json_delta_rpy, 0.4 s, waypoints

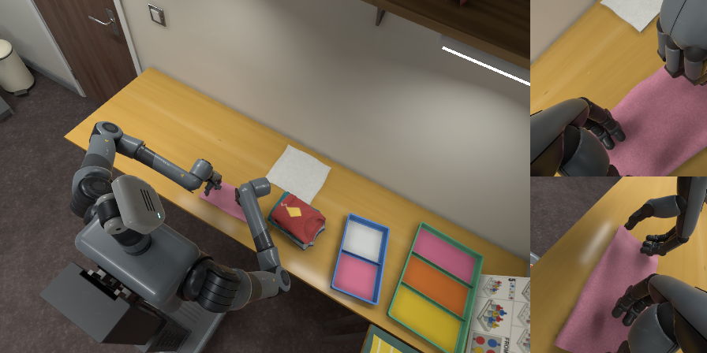R 488 -77 870, 0 -31 -95, 12 94 -31, 44, tips 17 16 124, 26 77 125, 6 77 124, -15 78 121. L 460 105 873, -34 2 -94, -94 -4 34, 43, tips 17 -17 123, 26 -77 124, 6 -77 124, -15 -77 121. Base. Camera -24 -319 2115, 48 18 -86, 52 -85 11

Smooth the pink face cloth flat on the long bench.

{"right": {"position": {"x": -1.0, "y": 0.2, "z": -14.1}, "rotation": {"roll": 0.0, "pitch": 0.0, "yaw": -0.1}, "thumb": {"thumb_x": 0.1, "thumb_y": -0.5, "thumb_z": 0.0}, "index": {"index_x": -0.1, "index_y": 0.4, "index_z": 0.2}, "middle": {"middle_x": 0.0, "middle_y": 0.4, "middle_z": 0.0}, "ring": {"ring_x": -0.1, "ring_y": -0.2, "ring_z": 0.0}}, "left": {"position": {"x": 0.1, "y": -0.3, "z": -15.0}, "thumb": {"thumb_x": 0.1, "thumb_y": 0.2, "thumb_z": 0.0}, "index": {"index_x": -0.3, "index_y": -0.1, "index_z": 0.0}, "middle": {"middle_x": 0.0, "middle_y": -0.1, "middle_z": 0.0}, "ring": {"ring_x": 0.1, "ring_y": -0.2, "ring_z": 0.0}}}
